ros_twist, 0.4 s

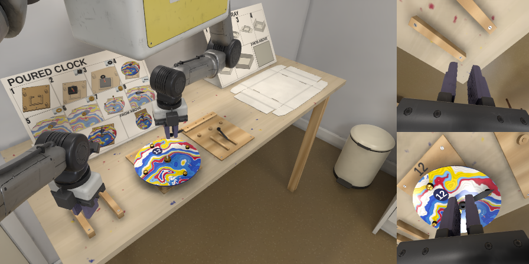R 31 -55 93, 1 0 -100, -65 -76 0, 12. L 19 271 95, 0 0 -100, -96 -29 0, 20. Base. Camera -399 448 624, 43 -65 -63, -83 -56 1

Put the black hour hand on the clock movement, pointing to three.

right_twist: {linear: {x: -0.052, y: 0.108, z: -0.038}, angular: {x: -0.01, y: 0.02, z: 0.19}}
right_gripper: {position: 0.000}
left_twist: {linear: {x: 0.000, y: 0.000, z: 0.000}, angular: {x: 0.00, y: 0.00, z: 0.00}}
left_gripper: {position: 0.020}
cmd_vel: {linear: {x: 0.000, y: 0.000}, angular: {z: 0.000}}
